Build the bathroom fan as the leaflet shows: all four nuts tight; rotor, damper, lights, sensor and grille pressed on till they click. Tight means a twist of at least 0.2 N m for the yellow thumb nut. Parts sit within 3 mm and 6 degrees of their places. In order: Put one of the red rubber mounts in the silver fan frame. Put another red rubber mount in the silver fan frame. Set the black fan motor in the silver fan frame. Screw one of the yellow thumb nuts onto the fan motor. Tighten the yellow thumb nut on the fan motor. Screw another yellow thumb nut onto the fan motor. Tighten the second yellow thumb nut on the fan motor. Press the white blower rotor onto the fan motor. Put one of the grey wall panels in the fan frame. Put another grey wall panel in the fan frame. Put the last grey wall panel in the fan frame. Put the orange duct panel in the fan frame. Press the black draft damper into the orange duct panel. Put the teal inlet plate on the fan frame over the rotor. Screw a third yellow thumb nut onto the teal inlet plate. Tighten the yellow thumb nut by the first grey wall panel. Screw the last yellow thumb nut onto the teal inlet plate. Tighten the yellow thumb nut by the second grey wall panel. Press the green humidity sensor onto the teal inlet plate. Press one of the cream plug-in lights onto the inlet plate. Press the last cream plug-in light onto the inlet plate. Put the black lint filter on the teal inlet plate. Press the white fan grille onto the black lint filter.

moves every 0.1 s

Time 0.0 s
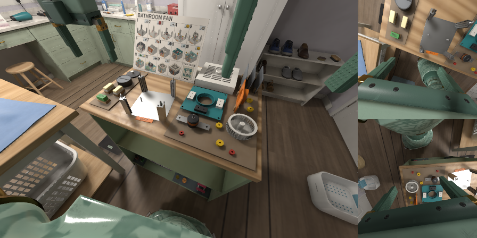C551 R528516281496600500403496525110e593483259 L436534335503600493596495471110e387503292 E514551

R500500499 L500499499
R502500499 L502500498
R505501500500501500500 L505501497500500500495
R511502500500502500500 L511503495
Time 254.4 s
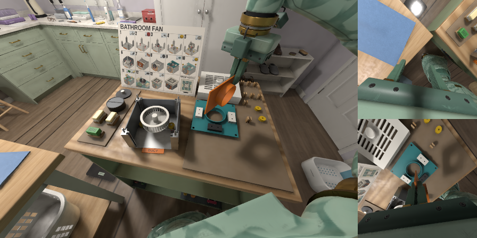C550 R538548329504600498564496423003e603517305 L382546265506600495597495524060e364518204 E483550

R463499476500516501500
R461499476500516500500
R461500476499516500500
R462501476499516501500
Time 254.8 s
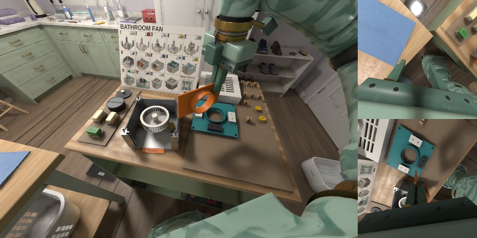C550 R522548319504600497544496410003e591518313 L382546265506600495597495524060e364518204 E483550

R462500477500516501500
R462499479500516501500
R462499479499516501500
R461500478499516501500
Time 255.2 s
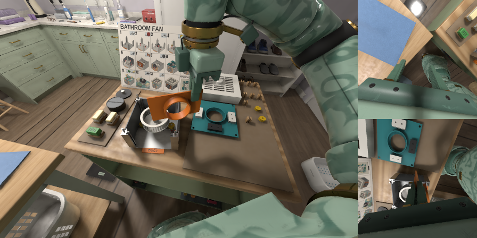C550 R506548310502600496521496402003e574519319 L382546265506600495597495524060e364518204 E483550

R462500478500516500500
R463501478500516500500
R466503479500515501500
R472506482500513501500
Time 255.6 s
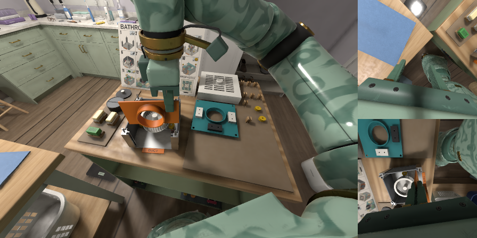C550 R491549301502600496499496400003e556521322 L382546265506600495597495524060e364518204 E483550

R482512488500509501500
R492517493
R498515497
R499510499
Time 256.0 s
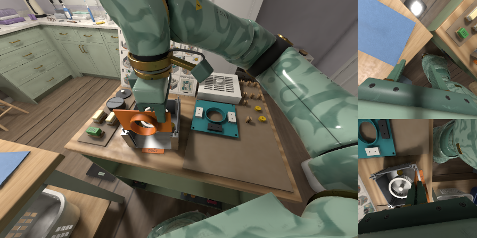C550 R487555299501600496493496400003e550526322 L382546265506600495597495524060e364518204 E483550

R500504500
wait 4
R500500499
hold
hold
hold
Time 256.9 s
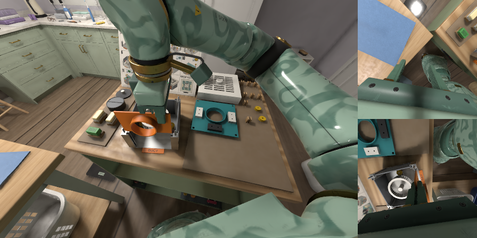C550 R487556299501600496494496400003e550527322 L382546265506600495597495524060e364518204 E483550

R500502500
R500504500
R500506500
R500506500
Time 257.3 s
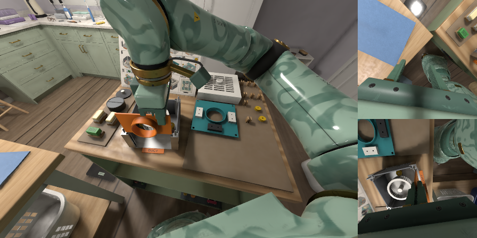C550 R487558299501600496494496400003e550528322 L382546265506600495597495524060e364518204 E483550

R500507500
R500507500
R500507500
R501506500
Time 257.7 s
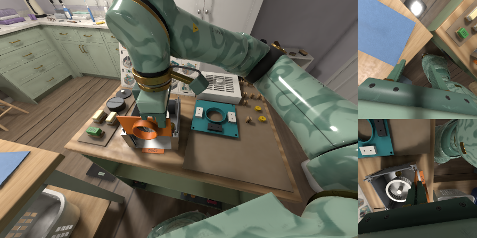C550 R487561299501600496494496400003e550531322 L382546265506600495597495524060e364518204 E483550

R501506500
R501505500
R500503500
hold
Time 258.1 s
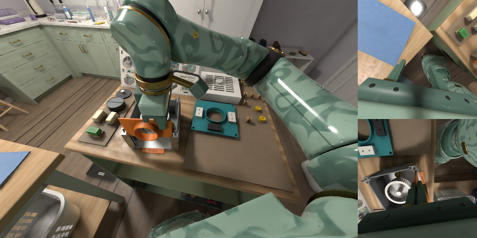C550 R487563299501600496494496400003e551532322 L382546265506600495597495524060e364518204 E483550

hold
hold
R501502499
R501505499
R500509500
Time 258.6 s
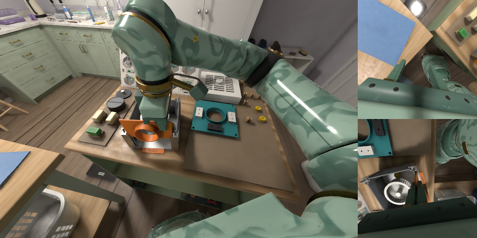C550 R487564299501600496494496400003e551533322 L382546265506600495597495524060e364518204 E483550

R500511500
R500512499
R500512499
R500512499
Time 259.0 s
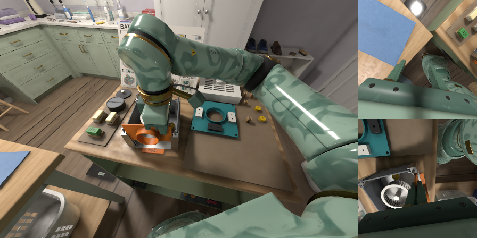C550 R487569299501600496494496400003e551537322 L382546265506600495597495524060e364518204 E483550

R501512499
R501510499
R500507500
hold
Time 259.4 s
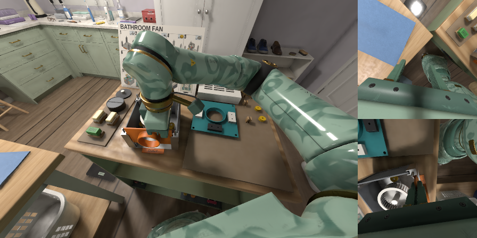C550 R487574299501600496494496400003e552540322 L382546265506600495597495524060e364518204 E483550

hold
hold
R501502499
R501505499
R501508499
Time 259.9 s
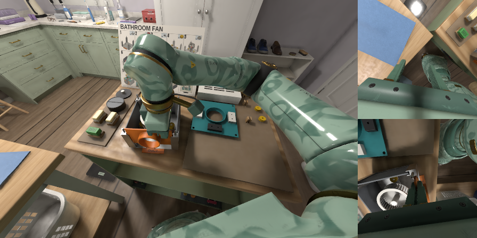C550 R487575299501600496494496400003e552541322 L382546265506600495597495524060e364518204 E483550

R500509499
R500510499
R501510499
R501509499
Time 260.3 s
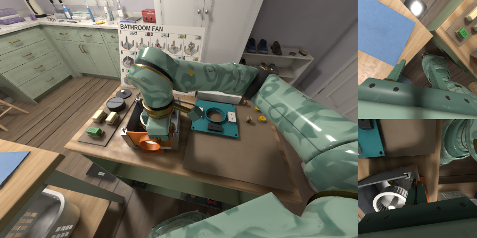C550 R487579299501600496494496400003e552544321 L382546265506600495597495524060e364518204 E483550

R500507499
R500504499
hold
hold
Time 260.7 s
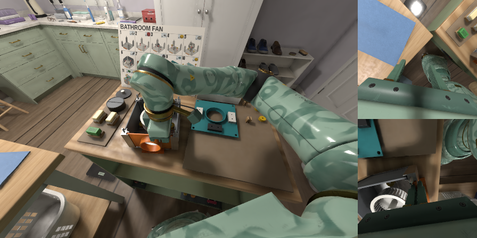C550 R487581299501600496494496400003e553545321 L382546265506600495597495524060e364518204 E483550

R500500499500500500514
R500500499500500500511
hold
hold
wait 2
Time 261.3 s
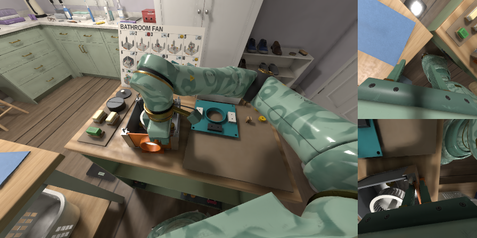C550 R487581299501600496494496400014e553546321 L382546265506600495597495524060e364518204 E483550

R501496500 L501500501500501500500
R501492500 L501500503501503500504
R501485500 L503500505502506501500
R501478500 L504500507502509501500
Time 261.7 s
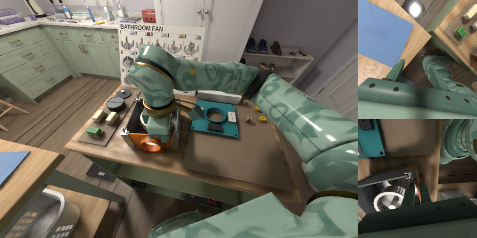C550 R487577299501600496494496400014e553543322 L382546267505600496598496518064e364518205 E483550

R501469501 L506501510503512501500
R501465502500499500505 L507502513504515501500
R501469505500495500500 L508502515504517502500
R503478508500490500500 L509501515504518502500
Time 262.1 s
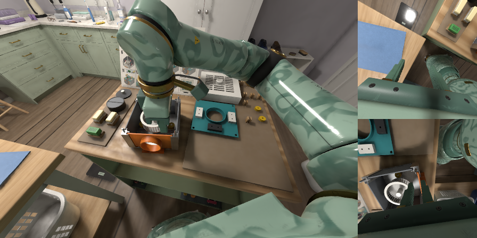C550 R488565300501600496497496400019e552534322 L384547272503600499600497499064e364518208 E483550

R504487510500486500500 L509501515505518502500
R504492509500484500503 L509501515505518502505
R503494509500483500500 L509501515505518501500
R503495510500483500503 L509501515504519501500
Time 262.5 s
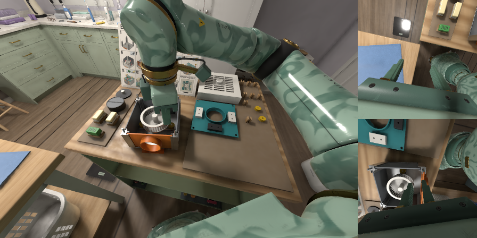C550 R489561305502600496522496403025e555528322 L387548279501600506595501469069e364518212 E483550

R504496511500483500500 L510502515504519502500
R504496510500482500503 L510502515505518502500
R504496511500482500500 L510501515505518502500
R504497511500483500500 L509501515505518501500
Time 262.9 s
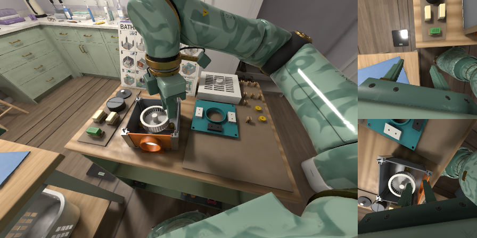C550 R490559310503600497547496412028e559525322 L390550286501599512583506445069e364518216 E483550

R505497511500483500500 L510502516505518501500
R505496511500483500506 L510502516505518502505
R504496511500483500500 L509502516505518503500
R504496511501483500500 L509502515505518504500
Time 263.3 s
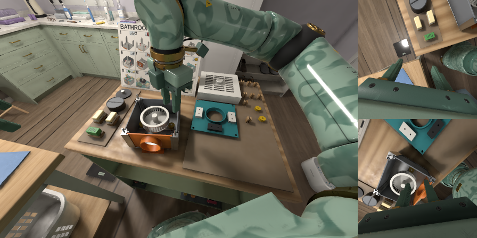C550 R492558315503600497567496426034e562522321 L393551294501598518565513425074e365519220 E483550

R504497512501483500500 L508502515505517506500
R505497511500483500505 L509502515505517506500e502500511
R505497511500483500500 L509503516505517506500
R504496511500482500503 L508503515505517506500
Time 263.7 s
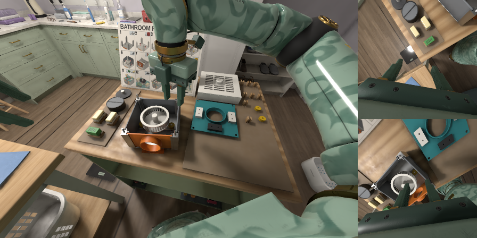C550 R494557319504600498584496446042e564519321 L395552302498597525543523413074e365520225 E483550

R504496511500483500500 L509503515505517506500
R504496511500483500503 L510502515506517506505
R504497511501483500500 L510503515506517506500
R504497511501483500503 L510503515505517506500
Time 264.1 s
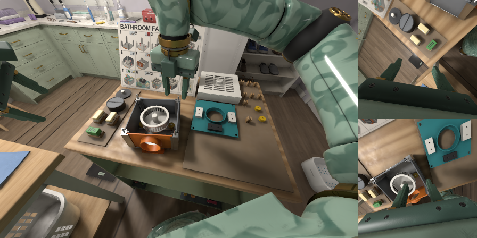C550 R495555324504600499594496466045e566516320 L399553308497595532521532407079e366522229 E483550

R504497510500484500500 L510503515505517506500
R504497510500485500500 L510502516505517507500
R503497508500487500500 L509503515505517506500
R503498506500490500500 L509503515505517506500
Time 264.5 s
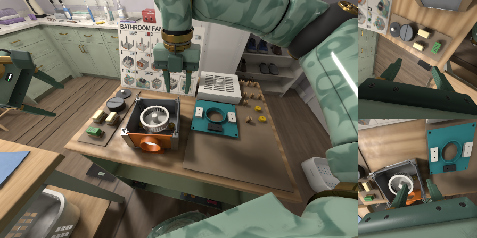C550 R497554328505600500599496489048e567513319 L403554317498592539490539408079e367524234 E483550

R502499504500493500500 L509504515506517506500e502504508
R501499503500496500505 L509504515506517506505
L509505515505516507500
L508505515505515509500
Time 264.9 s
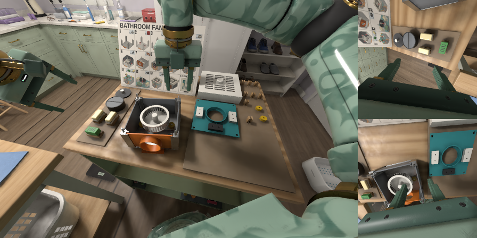C550 R497553329505600500600495494053e568512319 L407555324499589546465543417084e369525238 E483550

R500500498501500500497 L509506514506515510500
R500500499 L509506514506515510500
R500500500500500500500 L508507515506515510500
L508507515506515510504
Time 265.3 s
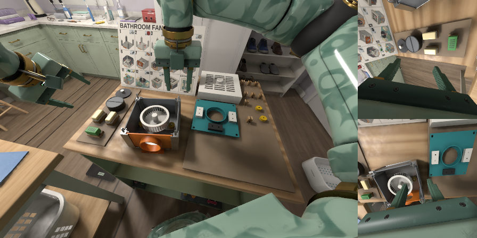C550 R497553329505600501600495494050e568512319 L411557332497584554441542431086e370529243 E483550

L508506515506515510500
L507506515506515510500
L507506515506515510500
L507506516506515510500
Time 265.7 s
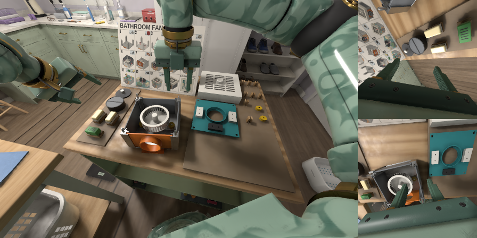C550 R497553329505600501600495494050e567512319 L414559338498580560424538447088e372532247 E483550

L507506516506515510500
L507507515506515510504
L507508513506515510500
L508509512506515510500
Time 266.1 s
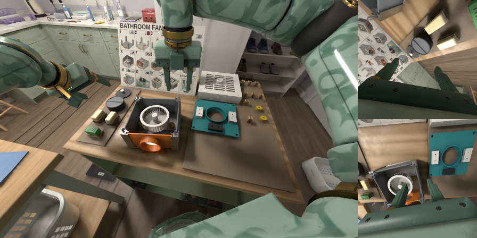C550 R497553329505600501600495494050e567512319 L419562346501574568408527472092e374536250 E483550

L507510513506514510500
L506511513506513511500
L506512512506513512500
L505512511506513512504
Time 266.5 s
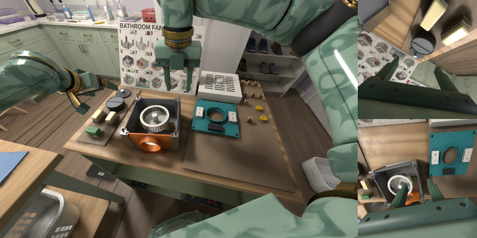C550 R497553329505600501600495494050e567512319 L422567351503568573401512493092e376541252 E483550

L504511509506512511500
L505511508506511511500
L504510507505510509500
L503507506504508507500
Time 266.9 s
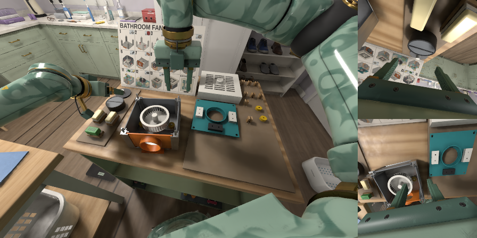C550 R497553329505600501600495494050e567512319 L425571355506563577400498509096e378544254 E483550

L502504503503505505500
L501503501501503503503
R501499499 L501501501
L501500500500500500495
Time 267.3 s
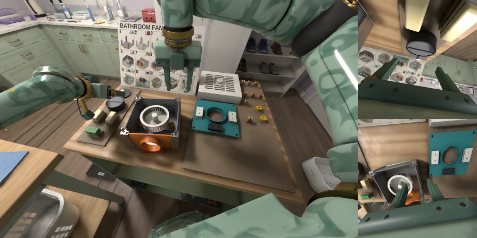C550 R497553329505600501600495494050e568512319 L426573356506563578401494513099e378545254 E483550

hold
L500499499
hold
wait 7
L500503499
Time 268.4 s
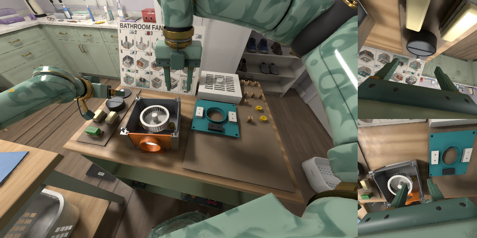C550 R497553329505600501600495494050e568512319 L426573356506562578401494513094e378545254 E483550

L500506499
L500511499501500500500
L500515500
L500518500
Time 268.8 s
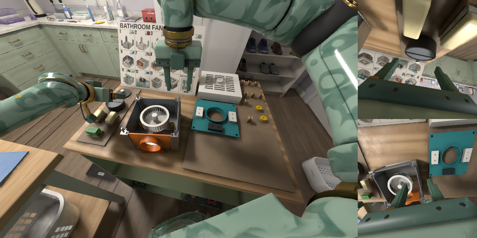C550 R497553329505600501600495494050e568512319 L426577356506562578401494513094e378548253 E483550

L500517500
L500517499
L500516499
L500514500
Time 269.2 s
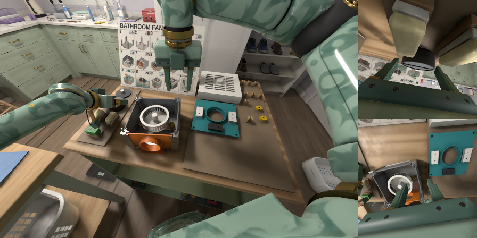C550 R497553329505600501600495494050e568512319 L425584356506562578401494513094e379552253 E483550

L500509501
L500504500
hold
hold
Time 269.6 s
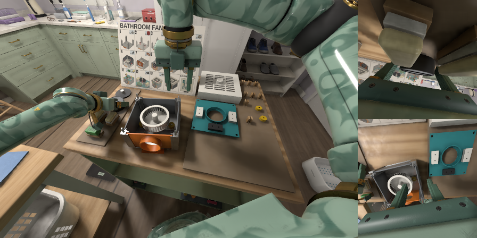C550 R497553329505600501600495494050e568512319 L425587356506562578401494513094e379553253 E483550

hold
L500500499500500500460
L500500499500500500460
L501499499500500500460
L501499500500500500490
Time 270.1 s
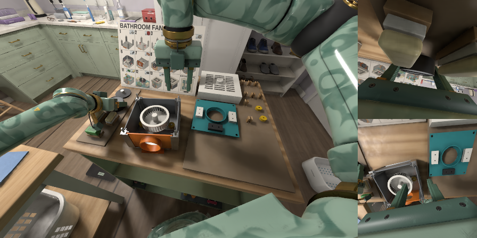C550 R497553329505600501600495494050e568512319 L425587356506562578401494513077e379553253 E483550

L500499500500500500490
L500499500500500500490
hold
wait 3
L500496499
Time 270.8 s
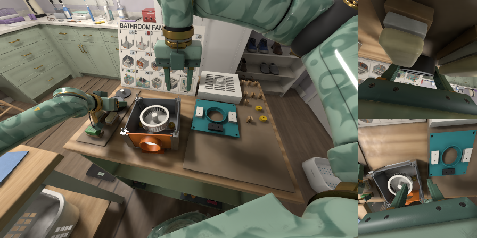C550 R497553329505600501600495494050e568512319 L425587356506562578401494513077e379553253 E483550

L499491499
L499484498
L500477498
L500468498
